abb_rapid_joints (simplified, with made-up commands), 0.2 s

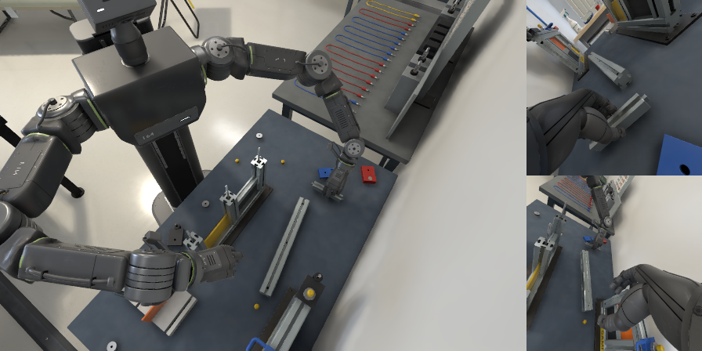R joints 101 37 -92 83 120 -65 -38, 557 -82 342, 0 0 -100, 17 99 0, 45, tips 13 10 104, 20 68 106, 5 68 106, -8 34 56, -18 33 50. L joints 66 67 -102 69 141 -48 -96, 472 409 29, 0 0 -100, -39 92 0, 18, tips 13 -29 105, 19 -60 107, 3 -60 108, -9 -34 55, -18 -33 50. Torso joints 720. Base. Camera 717 -99 965, -40 31 -86, 58 81 2
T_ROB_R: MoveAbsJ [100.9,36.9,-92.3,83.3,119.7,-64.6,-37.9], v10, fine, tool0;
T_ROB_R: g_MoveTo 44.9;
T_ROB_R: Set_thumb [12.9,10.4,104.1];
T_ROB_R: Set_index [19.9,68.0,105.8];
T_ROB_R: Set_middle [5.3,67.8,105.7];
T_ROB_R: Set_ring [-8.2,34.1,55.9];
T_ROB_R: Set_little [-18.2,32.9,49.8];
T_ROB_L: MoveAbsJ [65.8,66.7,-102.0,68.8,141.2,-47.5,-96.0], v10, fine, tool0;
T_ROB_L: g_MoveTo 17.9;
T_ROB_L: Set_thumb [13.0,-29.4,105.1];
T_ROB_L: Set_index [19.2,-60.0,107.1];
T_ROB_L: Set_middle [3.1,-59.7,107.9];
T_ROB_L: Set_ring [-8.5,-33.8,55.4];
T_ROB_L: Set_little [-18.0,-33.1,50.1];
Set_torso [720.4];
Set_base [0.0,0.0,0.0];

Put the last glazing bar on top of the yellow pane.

T_ROB_R: MoveAbsJ [101.0,37.0,-92.2,83.5,119.7,-64.6,-37.8], v10, fine, tool0;
T_ROB_R: g_MoveTo 45.3;
T_ROB_R: Set_thumb [12.9,10.3,104.1];
T_ROB_R: Set_index [20.0,68.6,105.8];
T_ROB_R: Set_middle [5.1,68.3,105.4];
T_ROB_R: Set_ring [-9.0,34.1,55.4];
T_ROB_R: Set_little [-18.0,33.0,49.2];
T_ROB_L: MoveAbsJ [74.8,74.1,-105.9,83.8,132.5,-41.9,-79.2], v300, fine, tool0;
T_ROB_L: g_MoveTo 2.8;
T_ROB_L: Set_thumb [12.7,-39.2,102.1];
T_ROB_L: Set_index [18.9,-55.5,106.4];
T_ROB_L: Set_middle [3.4,-54.3,106.5];
T_ROB_L: Set_little [-17.8,-33.2,50.1];
Set_base [0.0,-0.1,0.0];
